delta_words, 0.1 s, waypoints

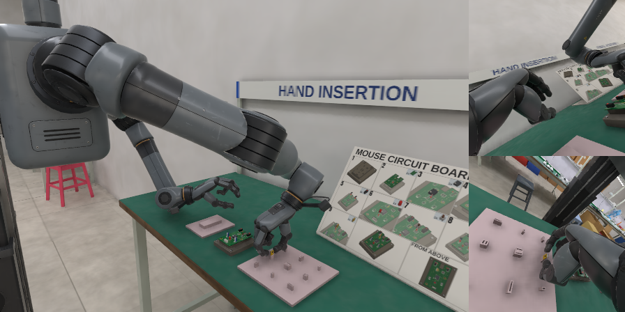R 94 438 709, -6 100 -5, -93 -8 -35, 7, tips 17 30 108, 25 63 109, 6 44 75, -13 40 66. L -5 373 930, 88 47 -4, -47 87 -11, 26, tips 17 -26 124, 25 -68 125, 6 -68 124, -13 -41 66. Base. Camera 460, 0 24 97, 100 0 0

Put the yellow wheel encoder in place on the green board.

R down 1 tipaway 0 close 7t500505500i499491500m500500500r500500500 L right 0 tipaway 0t500500500i500500500m500500500r500500500 B500500500
